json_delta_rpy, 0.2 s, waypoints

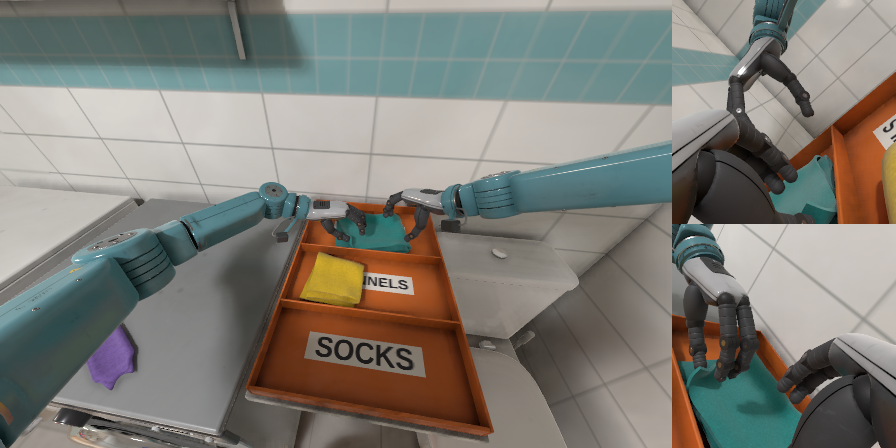R 613 -76 109, 10 30 -95, 76 60 26, 64, tips 15 7 124, 21 87 125, 4 87 125. L 614 33 62, 10 -56 -82, -15 81 -57, 31, tips 15 -24 125, 21 -70 126, 4 -70 125. Base. Head 9 40. Camera 175 13 466, 76 11 -65, 15 -99 0

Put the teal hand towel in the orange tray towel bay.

{"right": {"thumb": {"thumb_x": 0.1, "thumb_y": 0.1, "thumb_z": 0.0}, "index": {"index_x": 0.0, "index_y": 0.1, "index_z": 0.0}, "middle": {"middle_x": 0.1, "middle_y": -0.5, "middle_z": -0.3}}, "left": {"position": {"x": 0.3, "y": -2.0, "z": -2.0}, "thumb": {"thumb_x": 0.1, "thumb_y": 0.3, "thumb_z": 0.0}, "index": {"index_x": 0.0, "index_y": 0.7, "index_z": 0.0}, "middle": {"middle_x": 0.0, "middle_y": 0.7, "middle_z": 0.0}}, "head": {"pan": -0.1, "tilt": 0.0}}
